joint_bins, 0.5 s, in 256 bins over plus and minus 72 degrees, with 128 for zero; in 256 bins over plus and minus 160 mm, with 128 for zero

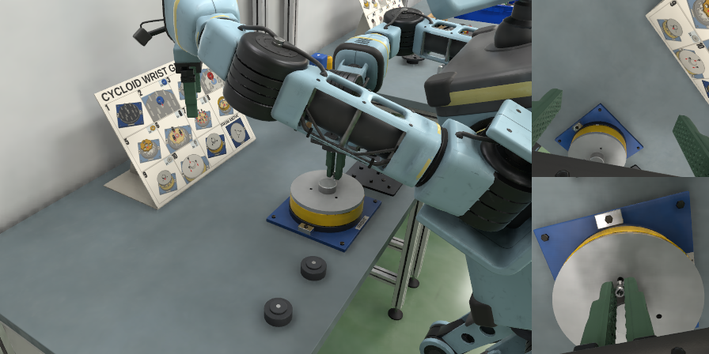R joints 115 17 -99 110 -90 81 3, 390 -16 95, 0 0 -100, -100 0 0, 10. L joints 133 19 -100 54 -72 99 71, 618 188 302, 0 0 -100, 60 -80 0, 110. Torso joints 449. Base. Camera 12 855 688, 46 -70 -54, -84 -54 0

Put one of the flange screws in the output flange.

127 128 128 128 127 128 128 0 128 128 128 128 128 128 128 254 128 128 128 128
